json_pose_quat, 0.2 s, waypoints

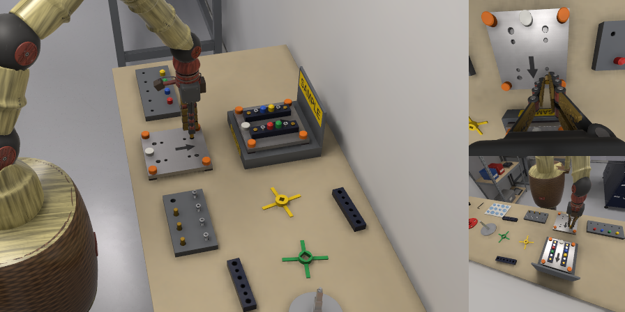R 509 338 67, 1 0 -100, 0 100 0, 9. Base. Camera 308 -1055 1298, 17 70 -69, 97 -23 0
{"arm": {"position": [0.509, 0.338, 0.067], "rotation": [0.003, -0.001, 1.000, 0.001], "gripper": 0.009}, "base": [0.000, 0.000, 0.000]}

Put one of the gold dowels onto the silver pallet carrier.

{"arm": {"position": [0.509, 0.338, 0.060], "rotation": [0.000, 0.000, 1.000, -0.001], "gripper": 0.000}, "base": [0.000, 0.000, 0.001]}
